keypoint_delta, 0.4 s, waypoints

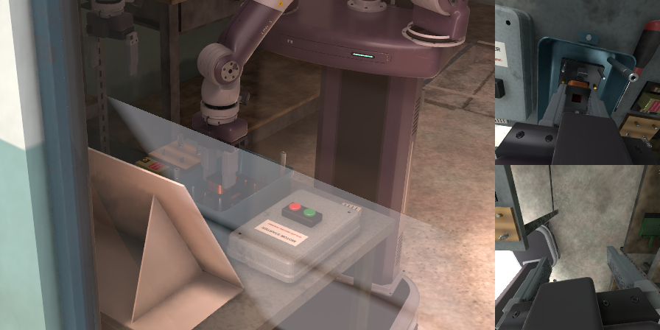R -290 672 1763, 0 100 0, -89 0 45, 94. L -36 741 1369, 0 100 0, -79 0 62, 37. Base. Camera 827, 1 46 89, 100 -2 0

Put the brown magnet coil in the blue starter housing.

R500500500 L496508503529500477471500523 B500500500
